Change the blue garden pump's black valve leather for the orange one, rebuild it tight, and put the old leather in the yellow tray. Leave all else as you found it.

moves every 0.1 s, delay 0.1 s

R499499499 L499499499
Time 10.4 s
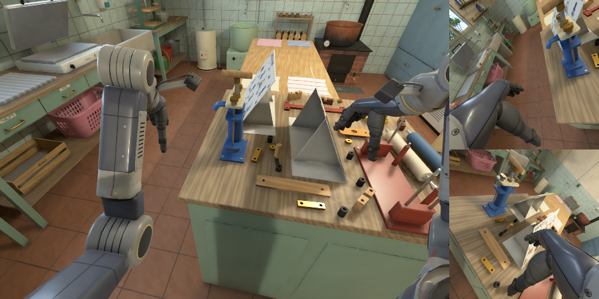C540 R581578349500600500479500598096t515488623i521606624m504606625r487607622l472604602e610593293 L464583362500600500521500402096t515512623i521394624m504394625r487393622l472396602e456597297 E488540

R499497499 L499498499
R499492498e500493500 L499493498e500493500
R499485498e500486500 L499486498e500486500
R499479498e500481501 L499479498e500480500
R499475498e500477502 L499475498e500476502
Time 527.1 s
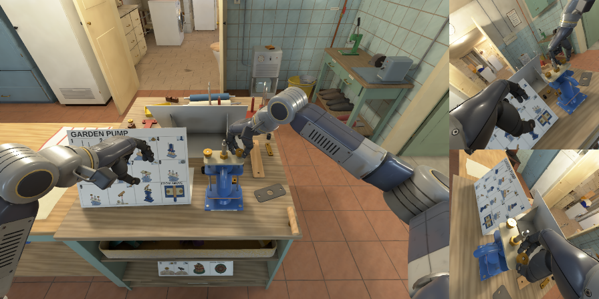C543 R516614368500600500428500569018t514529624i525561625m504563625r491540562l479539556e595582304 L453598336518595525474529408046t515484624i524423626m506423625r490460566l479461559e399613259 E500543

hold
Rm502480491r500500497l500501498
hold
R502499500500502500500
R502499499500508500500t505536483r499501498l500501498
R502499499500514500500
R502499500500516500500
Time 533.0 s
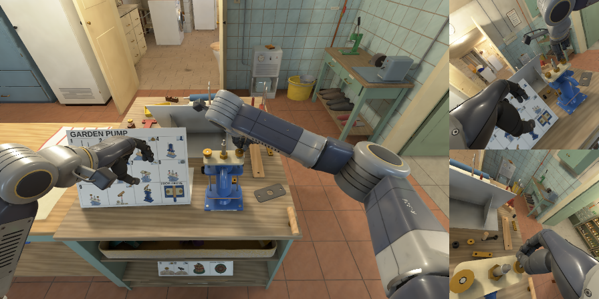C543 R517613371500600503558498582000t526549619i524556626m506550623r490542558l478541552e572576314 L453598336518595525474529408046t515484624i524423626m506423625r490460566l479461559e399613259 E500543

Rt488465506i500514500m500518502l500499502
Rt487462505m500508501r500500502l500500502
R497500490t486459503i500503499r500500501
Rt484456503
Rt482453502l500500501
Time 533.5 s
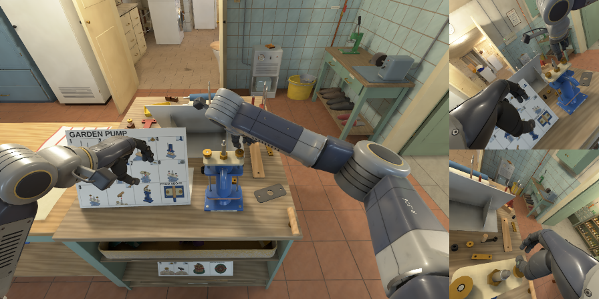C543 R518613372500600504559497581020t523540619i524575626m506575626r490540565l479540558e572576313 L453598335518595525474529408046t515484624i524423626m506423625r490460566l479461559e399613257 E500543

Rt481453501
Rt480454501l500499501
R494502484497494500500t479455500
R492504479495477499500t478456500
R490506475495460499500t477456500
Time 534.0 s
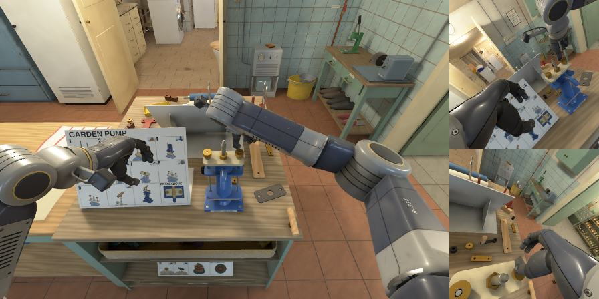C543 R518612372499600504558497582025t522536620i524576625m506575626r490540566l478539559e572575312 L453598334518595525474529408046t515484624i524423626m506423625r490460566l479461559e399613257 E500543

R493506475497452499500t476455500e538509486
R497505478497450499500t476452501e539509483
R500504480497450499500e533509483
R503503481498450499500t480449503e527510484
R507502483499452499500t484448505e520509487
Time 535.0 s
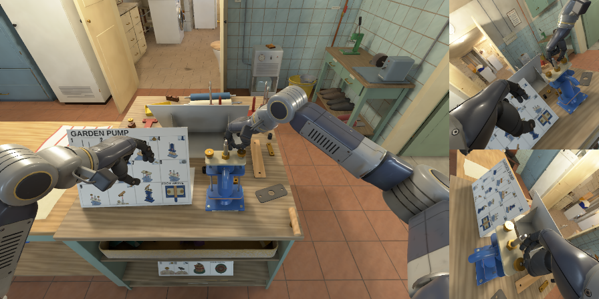C543 R515613369499600502428499569003t511554614i524573626m506571626r490540566l478539559e596582302 L454598334518595525474529408046t515484624i524423626m506423625r490460566l479461559e401613258 E500543

Rt502479511i500495500m500494500
Rt502479511i500494500m500494500
Rt502479511i500495500m500494499
Rt502480511i500494500m500493499
Rt502481510i500494500m500492499
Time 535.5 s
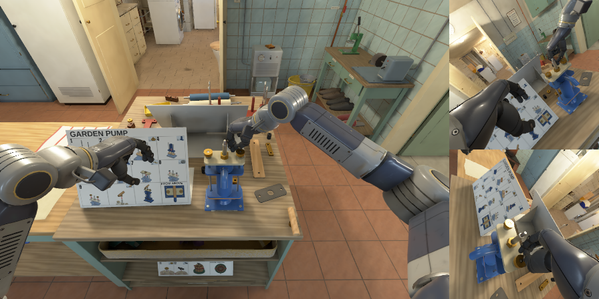C543 R516614369499600501427499569000t513560614i524564626m506565627r490540566l478539559e596582303 L454598335518595525474529408046t515484624i524423626m506423625r490460566l479461559e400613258 E500543

Rt502482510i500494500m500491499
Rt502482509i500493499m500490497
Ri499492499m500488497
Ri499492499m500487497
Ri499497499
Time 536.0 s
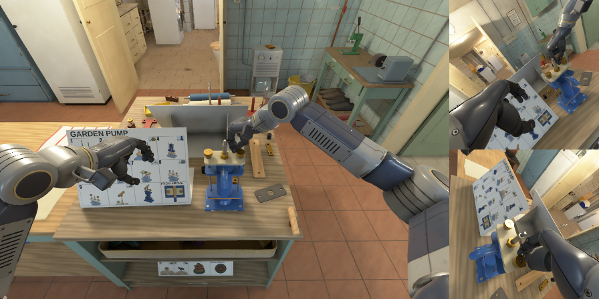C543 R516613369499600501428499569000t513561616i525558626m507564629r490540566l478539559e595582303 L453598335518595525474529408046t515484624i524423626m506423625r490460566l479461559e400613258 E500543

Rt502486506i498494498m499489495
Rt504499501i497487495m498482491r500501498l501501498
Rt505511493i495480492m497476486r500500497
Rt506515490i495478490m498473485l501501497
R504500492499500499500t506515490r500500497
R505500494499506499500i497477489m495473485r500500497l500500498
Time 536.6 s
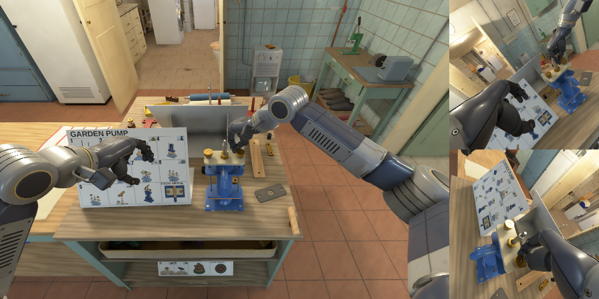C543 R515613369499600501427499569000t513561616i522557626m509563629r490540563l479540557e595582303 L453598335518595525474529408046t515484624i524423626m506423625r490460566l479461559e400613258 E500543

R506500495499512500500l500500498
R506500495499515500500r500500497l500500498
R505500494500516499500i496478490l500501498
R505500495500516499500r500500497l500501498
R505500495499516500500r499501498l500501498e499495502
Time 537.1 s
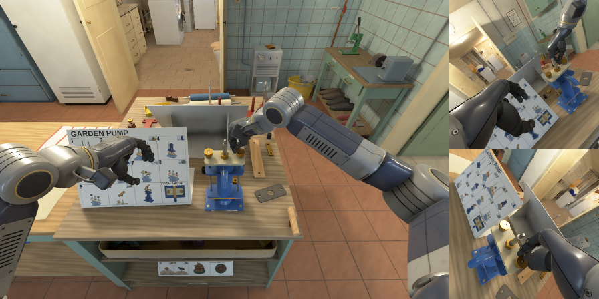C543 R515613369499600501441499581000t513562616i523556626m507563629r491540560l479540554e595581304 L453598335518595525474529408046t515484624i524423626m506423625r490460566l479461559e400613259 E500543

R506500495499516500500r499501498l500501498
R506501496499515499500
R506501496499516499500r500501499
R506501496499516499500i494481491l500500499
R507501496499516499500r500502499
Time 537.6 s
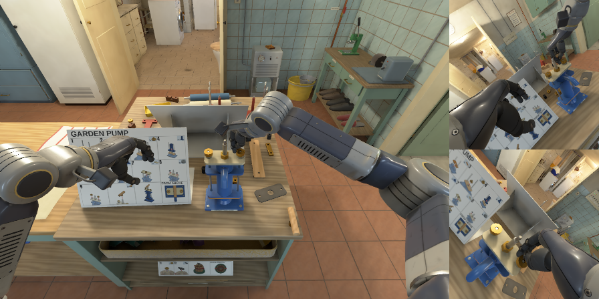C543 R515613369499600501469499595000t514563615i525554625m508563629r490541557l478542552e593579306 L453598336518595525474529408046t515484624i524423626m506423625r490460566l479461559e400613259 E500543

R507500496500516499500
R508501496500517499500
R508501496499517499500e490494506
R508500496499517499500
R508500496499517499500
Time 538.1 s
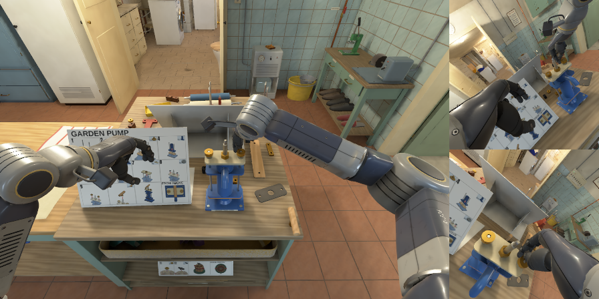C543 R515613368499600501498499600000t514563615i523553625m508563629r490543556l478542551e588578309 L454598336518595525474529408046t515484624i524423626m506423625r490460566l479461559e400613259 E500543

R509500496499517499500
R509500495499517499500
R509500495499517499500
R509500494499517499500
R509500494499514499500
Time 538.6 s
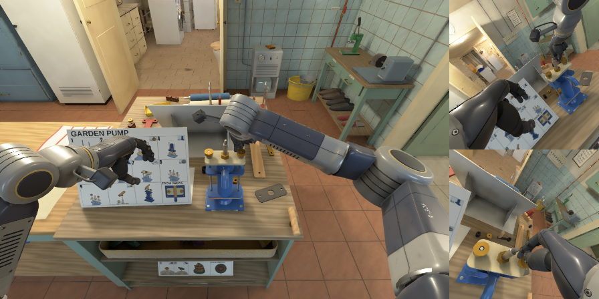C543 R515613368499600501526499596000t513563615i523551624m508563629r490543556l478542551e581577311 L454598335518595525474529408046t515484624i524423626m506423625r490460566l479461559e400613259 E500543

R509500494499510499500
R509500494499507499500
R509501494498507499500e495496502
R509501494498507499500
R509501493499507499500
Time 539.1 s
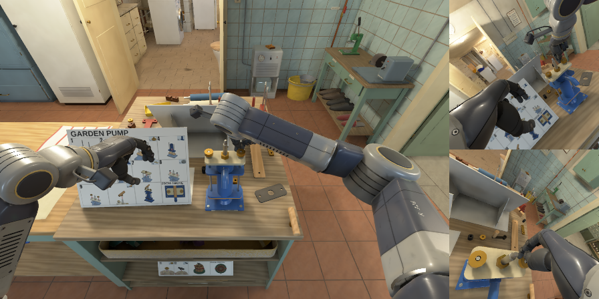C543 R515613369499600501541499591000t513563615i522550624m508563629r490543556l478542551e577576312 L454598335518595525474529408046t515484624i524423626m506423625r490460566l479461559e400613259 E500543

R509501493499507499500
R509501493498507499500
R509501493498507499500
R508501493499507499500
R508501492499507499500
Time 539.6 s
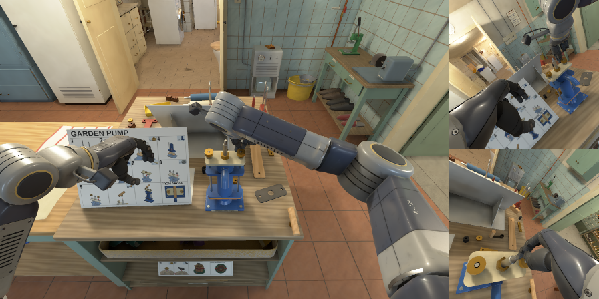C543 R515613369499600501550499587000t513563615i522549624m508563629r490543556l478542551e574576313 L454598335518595525474529408046t515484624i524423626m506423625r490460566l479461559e400613258 E500543

R508501492498506499500
R508501492498505499500
hold
hold
R503498497500500500500
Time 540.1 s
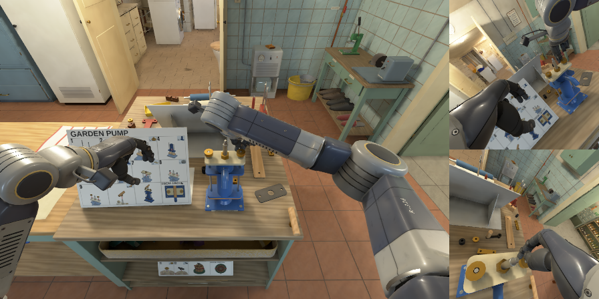C543 R515613369500600502556499583000t513563615i522549624m508564629r490543556l478542551e572576313 L454598335518595525474529408046t515484624i524423626m506423625r490460566l479461559e400613258 E500543

hold
hold
hold
hold
R501499498500500500500
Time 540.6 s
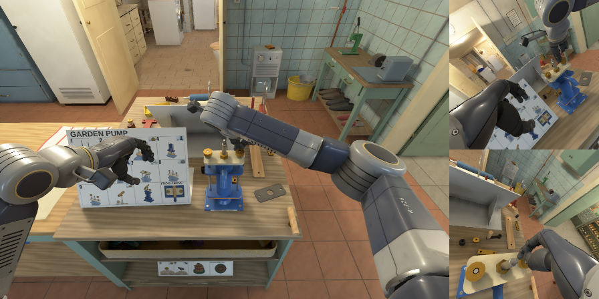C543 R514613370499600502556499583000t513562616i522549623m508563629r490543556l478542551e571576314 L453598335518595525474529408046t515484624i524423626m506423625r490460566l479461559e399613259 E500543

hold
hold
hold
hold
R501499498500500500500
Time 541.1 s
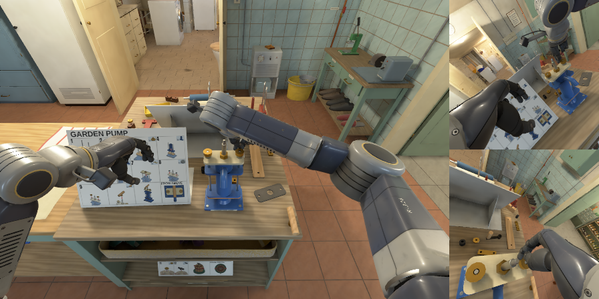C543 R514613370499600502556498583000t512562616i522548623m507563629r490543556l478542551e570576314 L453598336518595525474529408046t515484624i524423626m506423625r490460566l479461559e399613259 E500543

hold
R501499498
hold
Rm497474486
Rt505502498i500496497m498483490r500499502l500499501
Rt503477507i502514502m499499495r500499504l501498506
Rt503464508i502526502m499511496r500497507l501498505
Rt502463509m500513498r500498508l501499507
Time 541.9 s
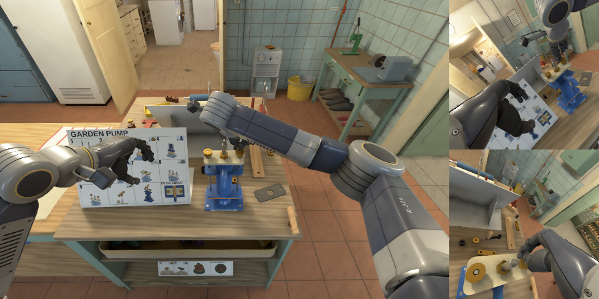C543 R514613371499600502556498583000t513558616i523552623m507563627r490542559l478540554e570576315 L453598336518595525474529408046t515484624i524423626m506423625r490460566l479461559e399613259 E500543

Rt502458508i501518501m500511500r500499505
Rt500457507i500506500r500500502
Rt500452506r500500501l500500501
Rt500456503r500500501
Rt499483500
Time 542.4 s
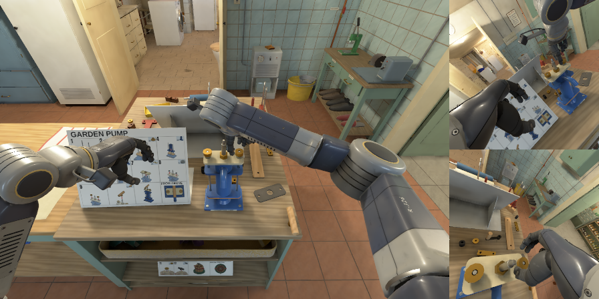C542 R514612371499600502556499583049t516511624i524575625m507575625r490540565l479539559e570575315 L453598336518595525474530408046t515484624i524423626m506423625r490460566l479461559e399613260 E500543

Rt499509501
Rt499518501
Rt500515501
Rt500508500
hold
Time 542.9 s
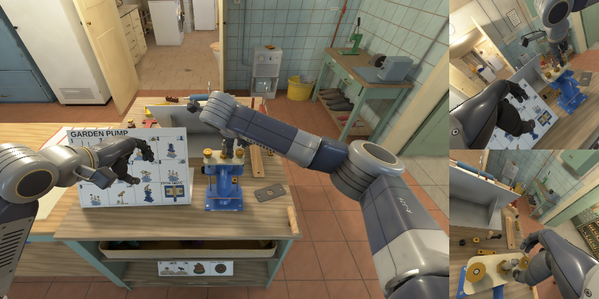C543 R514613371499600502556499583044t515516625i524575625m507575625r490540566l479539559e570576315 L453598336518595525474529408046t515484624i524423626m506423625r490460566l479461559e399613259 E500543

hold
hold
hold
R502500498499498500500
R505501494498482499500
R508502491498464499500
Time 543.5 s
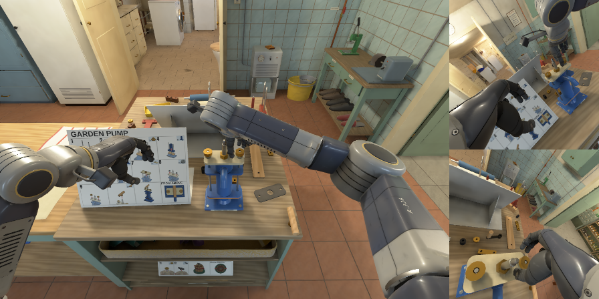C543 R514613370500600501552499586042t515518625i524575625m507575625r490540566l479539559e570576315 L453598336518595525474529408046t515484624i524423626m506423625r490460566l479461559e399613259 E500543

R507501492499455500500e545506485
R503499496500453501500e540504484
R501499499500453501500e532506484
R500499500500453501500
R500499500500453501500
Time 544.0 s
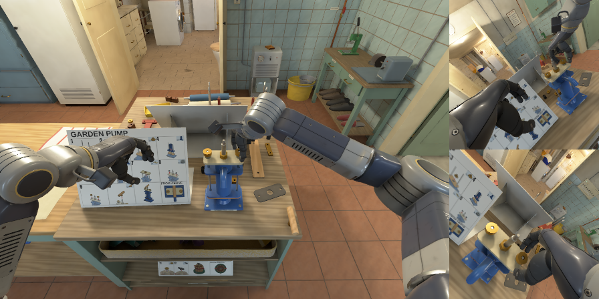C543 R516614368501600499471501596042t515518625i524575625m507575625r490540566l479539559e590579308 L453598336518595525474529408046t515484624i524423626m506423625r490460566l479461559e399613260 E500543

R501499499501456501500
R501499499501472501500
hold
Re500497501
Rt500503500i500498501m500496500
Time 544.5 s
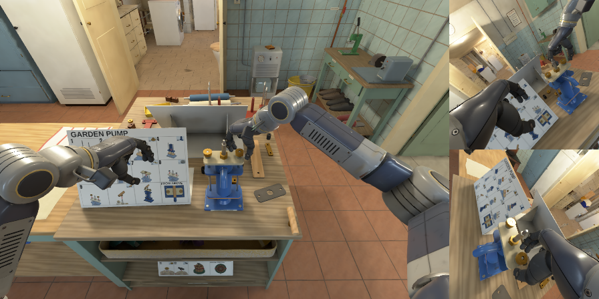C543 R516614368500600500427500569042t515518625i524575625m507575625r490540566l479539559e594583304 L453598336518595525474529408046t515484624i524423626m506423625r490460566l479461559e399613259 E500543

R500499499t500505500i500496501m500495500
Ri500495500m500495500
Rt500505500i500493500m500494500
Rt500505500i500493500m500494500
Rt500505500i500494500m500494500
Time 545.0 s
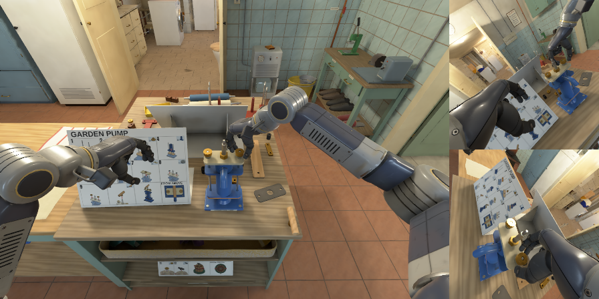C543 R516614368500600500428500569030t515524625i524568626m507568626r490540566l479539559e595582304 L453598336518595525474529408046t515484624i524423626m506423625r490460566l479461559e399613259 E500543

Rt500505500i500493500m500494500
Rt500501500i500493500m500499500
Rt501513496i499493498m499494497r500500499l500500499
R501500498500499500500t502528490i497487495m499487494r500500497l500500497
Rt503533487i497485494m499485493l501500497
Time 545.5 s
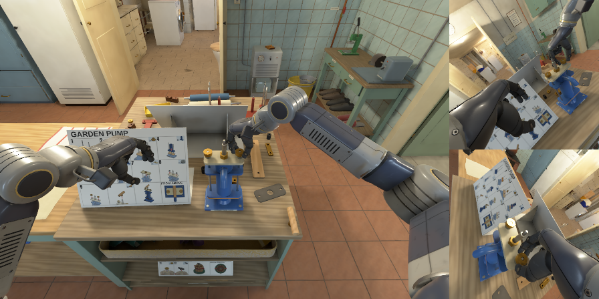C543 R516614368500600500428500569021t515527625i524563626m506564625r490540565l478539559e595582304 L453598336518595525474529408046t515484624i524423626m506423625r490460566l479461559e399613259 E500543

R501499499t503528490i498487495m500487495r500500497
Ri498485494m500486494r500500497l501501498
Rl501501498
Ri497485495m499486494r500500497l500500498
Ri497486495r500500497l500500498
hold
R501499499500501500500t503528490r500501497l500501498
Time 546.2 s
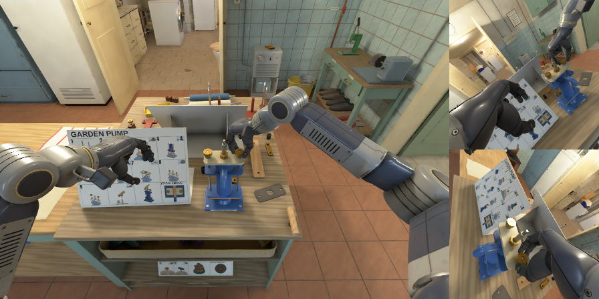C543 R516614368500600500427500569020t515528624i524563626m507563625r490540560l479540554e595582304 L453598336518595525474529408046t515484624i524423626m506423625r490460566l479461559e399613259 E500543

R501499499500506500500
R501499499500512500500t503529489i497485495l500501498
R501499499500515500500t504533487i497483494m499484493r500501499
R501499499500516500500t506536484i497481493m499482492l500501499
R502499499500517500500t508538482i496481492m499480490r499502499
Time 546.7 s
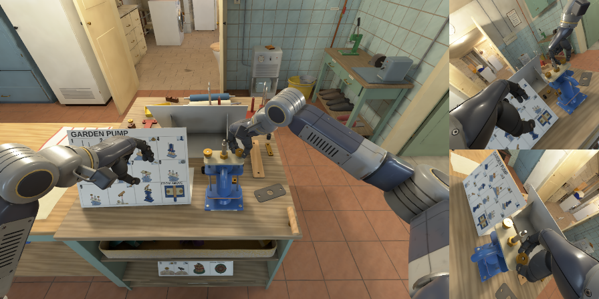C543 R516614368500600500438500578020t513528624i524562625m506564625r490541557l478541551e595581304 L453598336518595525474529408046t515484624i524423626m506423625r490460566l479461559e399613260 E500543

R502499500500516500500
R502499500500516500500e496494504
R503499500501516500500t512538482
R503499500500516499500
R504499500500516499500t516538482m496478489
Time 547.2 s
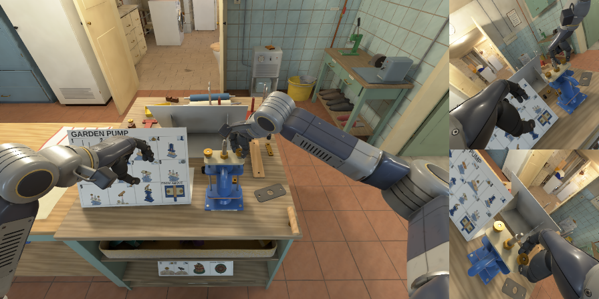C543 R515614368499600500463499593019t508529623i523560625m509565625r490543556l478542551e594580306 L453598336518595525474529408046t515484624i524423626m506423625r490460566l479461559e399613260 E500543

R504499500500513500500
R505498500500509500500t520538482i498484493
R505498500500507499500
R502499499500499500500t521538482i497483493m503480491
hold
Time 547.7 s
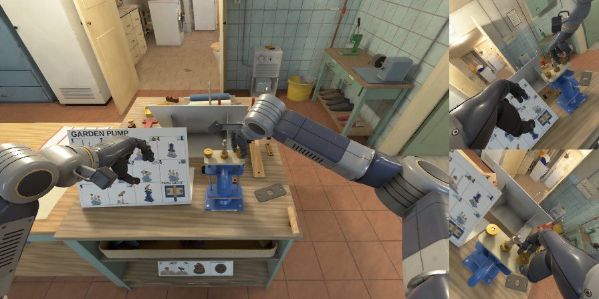C543 R516614368500600500482500598016t507530623i526560625m502563625r490543556l478542551e591579307 L453598336518595525474529408046t515484624i524423626m506423625r490460566l479461559e399613260 E500543

Rt520537482i494482492
hold
Ri494478491m498480490
Rt515531487i496482493m498484492
Rt506513497i499493498m499494498
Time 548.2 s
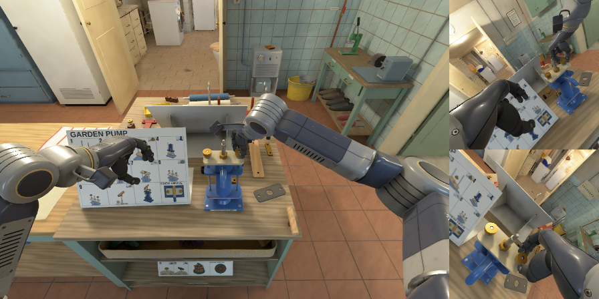C543 R516614368499600500478500598018t511530624i524563625m507563625r490543556l478542551e591579307 L453598336518595525474529408046t515484624i524423626m506423625r490460566l479461559e399613259 E500543

Rt500499500i500501500m501501500
Rt500498500i500502500m501502500
Rt501497500i500503500m501503500
R498500497t502497500i500504500m501504500
Rt504490500i500510500m500511500r500498503l500499501
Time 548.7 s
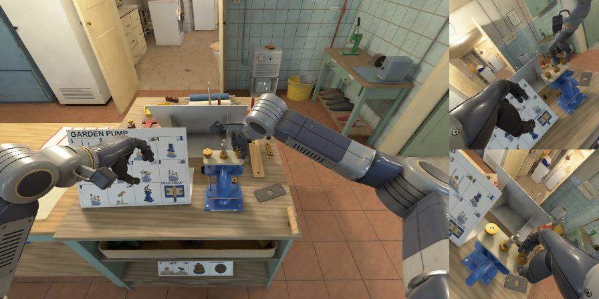C543 R516614368499600500479500598024t510527624i525565626m507566626r490543556l478542551e591579307 L453598336518595525474529408046t515484624i524423626m506423625r490460566l479461559e399613259 E500543

Rt504489500i499512500m499515499r500498506l501498505
Rt503492500m499510499r500498506l500498504
Ri499504500m499503500r500500503l501499506
R501498499m500498500r500500502
R501490499r500500502l501499504
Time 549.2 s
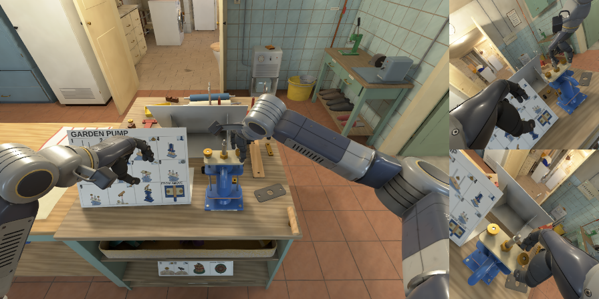C543 R515614368499600500479500598048t514516624i524578626m507580625r490540562l478540556e591579307 L453598336518595525474529408046t515484624i524423626m506423625r490460566l479461559e399613260 E500543

R503481499m500499500r500499503l500500502
R512481494r500500502l500500501
R523486487m500501500r500500502e520495490
R536493482e531500481
R546497480t501499500i500501499e537505473
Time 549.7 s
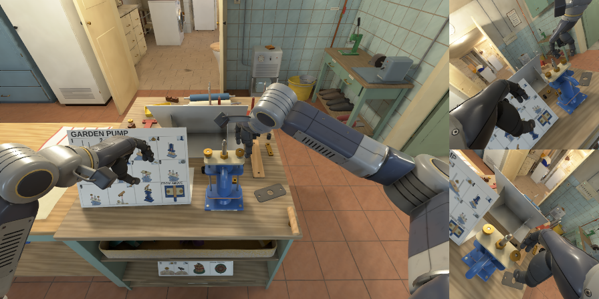C543 R520607366499600500479500598047t514516624i524578626m506578625r490540565l478539559e595577305 L453598336518595525474529408046t515484624i524423626m506423625r490460566l479461559e399613259 E500543

R549499478
R549499476i500502500m500501500
R547501477500498500500
R543504479500495500500e528510460
R530508485499490500500
